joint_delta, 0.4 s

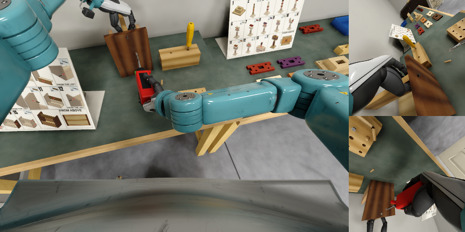R joints 70 17 -95 121 8 -67 -66, 443 83 988, 94 33 -5, -23 53 -82, 32, tips -5 24 121, 22 67 125, 6 75 126. L joints 92 10 -91 13 123 -63 -66, 693 187 991, 6 4 -100, -52 85 0, 11, tips 10 -32 123, 23 -56 124, -1 -61 126. Torso joints 329. Base. Head 0 62. Camera 124 -1 1366, 47 0 -88, 0 -100 0

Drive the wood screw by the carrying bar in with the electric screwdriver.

R503499503501505498499485t512530492i498481493m498486495 L515577450673496565597489t513456475i496524487m506520489 T498 B506506500
